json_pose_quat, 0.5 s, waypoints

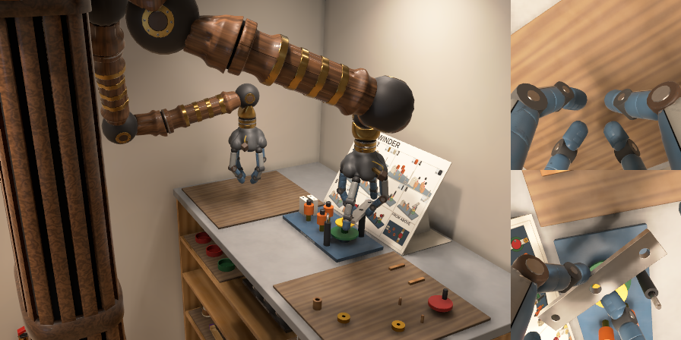R 693 -54 140, 0 0 -100, -56 83 0, 24, tips 0 -22 178, 116 0 177, 0 21 177, -115 0 177. L 551 392 108, 0 0 -100, -97 -25 0, 33, tips 0 26 178, 27 0 179, 0 -26 178, -27 0 179. Base. Camera -222 -1219 826, 41 83 -36, 89 -45 -1
{"right": {"position": [0.693, -0.054, 0.140], "rotation": [0.001, 0.292, -0.956, 0.002], "gripper": 0.024, "thumb": [0.000, -0.022, 0.178], "index": [0.116, 0.000, 0.177], "middle": [0.000, 0.021, 0.177], "ring": [-0.115, 0.000, 0.177]}, "left": {"position": [0.551, 0.392, 0.108], "rotation": [0.001, 0.791, -0.612, 0.000], "gripper": 0.033, "thumb": [0.000, 0.026, 0.178], "index": [0.027, 0.000, 0.179], "middle": [0.000, -0.026, 0.178], "ring": [-0.027, 0.000, 0.179]}, "base": [0.000, 0.000, 0.000]}

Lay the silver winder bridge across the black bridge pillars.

{"right": {"position": [0.685, -0.003, 0.148], "rotation": [-0.001, 0.114, -0.993, -0.001], "gripper": 0.009, "thumb": [0.000, -0.003, 0.167], "index": [0.115, 0.000, 0.177], "middle": [-0.001, -0.006, 0.160]}, "left": {"index": [0.027, 0.000, 0.180], "ring": [-0.026, 0.000, 0.179]}}
